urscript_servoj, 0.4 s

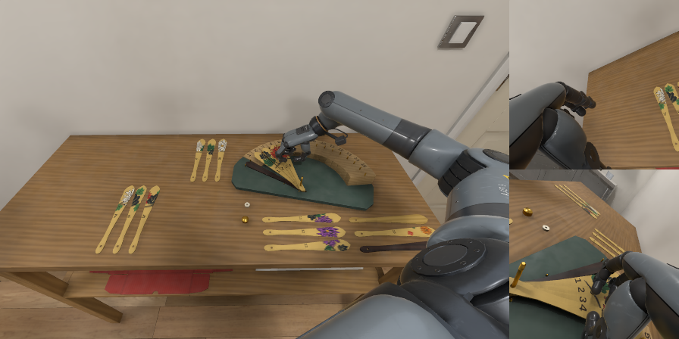R joints 28 72 -28 85 115 -65 -63, 567 -374 45, 3 11 -99, 44 89 11, 11, tips 17 27 108, 26 66 109, 6 44 75, -13 40 67. L joints 25 61 7 129 60 -103 37, 516 319 295, 0 0 -100, -100 0 0, 96, tips 17 13 122, 29 -106 123, 6 -107 125, -18 -107 121. Torso joints 631. Base. Head -25 46. Camera 123 -34 567, 63 -29 -72, -42 -91 0
servoj([0.4826, 1.2630, -0.4969, 1.4753, 2.0044, -1.1268, -1.0928]) # right
rq_move(226) # right
set_thumb([0.017, 0.027, 0.108]) # right
set_index([0.026, 0.066, 0.109]) # right
set_middle([0.006, 0.044, 0.075]) # right
set_ring([-0.013, 0.040, 0.067]) # right
servoj([0.4291, 1.0627, 0.1169, 2.2458, 1.0495, -1.7931, 0.6421]) # left
rq_move(0) # left
set_thumb([0.017, 0.013, 0.122]) # left
set_index([0.029, -0.106, 0.123]) # left
set_middle([0.006, -0.107, 0.125]) # left
set_ring([-0.018, -0.107, 0.121]) # left
set_torso([0.631])
set_base([0.000, 0.000, 0.0000])
set_head([-0.4377, 0.8018])

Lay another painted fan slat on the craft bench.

servoj([0.4788, 1.2577, -0.4982, 1.4697, 2.0012, -1.1240, -1.1004]) # right
set_index([0.025, 0.066, 0.109]) # right
set_middle([0.006, 0.044, 0.074]) # right
set_ring([-0.013, 0.041, 0.066]) # right
set_base([0.000, 0.000, -0.0001])
